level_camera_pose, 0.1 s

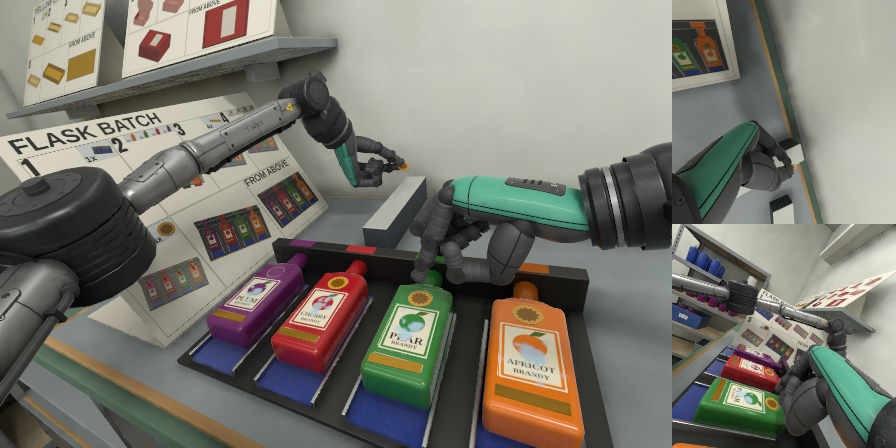R 56 185 258, -59 78 21, -60 -59 54, 0, tips 21 44 80, 17 48 125, 6 44 75, -10 40 67, -22 39 60. L 87 169 595, 92 35 16, 38 -82 -42, 0, tips 15 -41 124, 16 -53 125, 6 -44 69, -10 -41 61, -21 -40 55. Base. Head 29 7. Camera 272, -7 42 91, 99 17 0
R514546315441578521440441554000t500500500i500500500m500500500r500500500l500500500 L522542399592535516538418458000t500500500i500500500m500500500r500500500l500500500 B500500500 E500500

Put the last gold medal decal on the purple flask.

Rt500501500i500501501r500500501 L519540391591540507538422450000t500497499i501503499l501500500
